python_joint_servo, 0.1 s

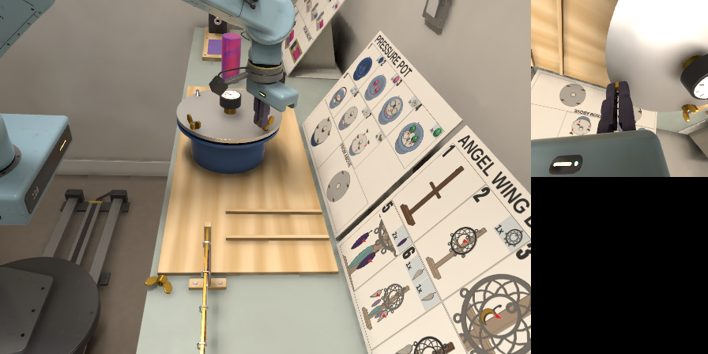R joints 25 45 40 82 -52 76 -37, 644 -23 147, 1 0 -100, -58 81 0, 3. Torso joints 448. Base. Camera 565 -737 549, 11 79 -60, 99 -8 8
arm.servo_j([0.443, 0.780, 0.705, 1.423, -0.905, 1.329, -0.651])
arm.gripper.move(0.003)
torso.move(0.448)
base.move(0.000, 0.000, 0.000)

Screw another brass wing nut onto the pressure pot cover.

arm.servo_j([0.426, 0.767, 0.673, 1.434, -0.874, 1.310, -0.499])
arm.gripper.move(0.000)
